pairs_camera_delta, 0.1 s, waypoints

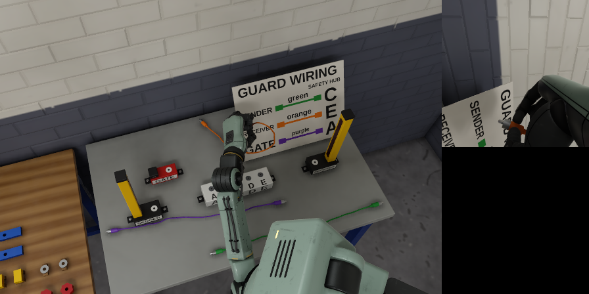R 99 -73 1379, 63 -26 73, -41 -91 3, 1, tips 24 41 128, 25 67 131, 8 54 76, -14 52 67. Base. Camera 1376, -1 -53 -85

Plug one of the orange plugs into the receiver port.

position x=+84 y=+18 z=+14 rotation rx=-4.3 ry=+10.7 rz=+3.2 grip=-1 thumb thumb_x=+0 thumb_y=+10 thumb_z=-5 index index_x=+2 index_y=-9 index_z=-5 middle middle_x=+0 middle_y=+0 middle_z=+0 ring ring_x=+0 ring_y=-1 ring_z=+0 | base forward=+0 left=+0 turn_left=+0.0
